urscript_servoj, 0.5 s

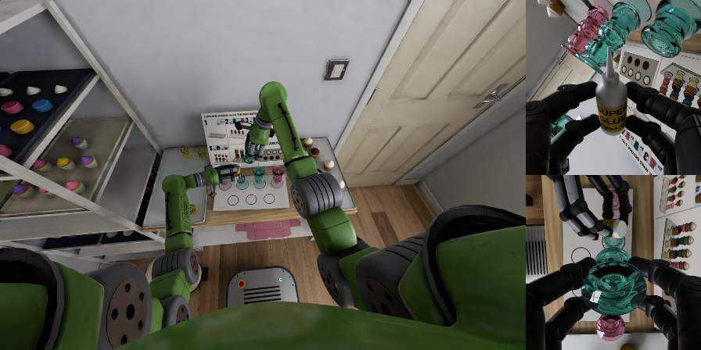R joints -13 12 76 23 68 -134 69, 572 -4 263, 0 31 -95, 100 0 0, 27, tips 19 -22 146, 18 21 145, -18 22 146, -18 -20 146. L joints 14 -11 44 56 101 -95 -113, 564 73 154, 39 -87 -30, 65 50 -57, 22, tips 19 17 147, 18 -21 146, -18 -20 147, -18 20 147. Torso joints 756. Base. Camera 104 -6 810, 54 -5 -84, -9 -100 0
servoj([-0.2331, 0.2119, 1.3285, 0.3934, 1.1803, -2.3347, 1.2006]) # right
rq_move(200) # right
set_thumb([0.019, -0.022, 0.146]) # right
set_index([0.018, 0.021, 0.145]) # right
set_middle([-0.018, 0.022, 0.146]) # right
set_ring([-0.018, -0.020, 0.146]) # right
servoj([0.2386, -0.1919, 0.7643, 0.9706, 1.7633, -1.6547, -1.9688]) # left
rq_move(211) # left
set_thumb([0.019, 0.017, 0.147]) # left
set_index([0.018, -0.021, 0.146]) # left
set_middle([-0.018, -0.020, 0.147]) # left
set_ring([-0.018, 0.020, 0.147]) # left
set_torso([0.756])
set_base([0.000, 0.000, 0.0000])

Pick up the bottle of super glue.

rq_move(230) # right
set_thumb([0.018, -0.009, 0.141]) # right
set_index([0.018, 0.004, 0.139]) # right
set_middle([-0.018, 0.003, 0.139]) # right
set_ring([-0.018, -0.006, 0.142]) # right
servoj([0.1710, -0.2392, 0.6891, 1.0755, 1.6312, -1.2770, -2.2943]) # left
rq_move(240) # left
set_thumb([0.019, 0.011, 0.145]) # left
set_index([0.018, -0.014, 0.144]) # left
set_middle([-0.018, -0.014, 0.145]) # left
set_ring([-0.018, 0.016, 0.146]) # left
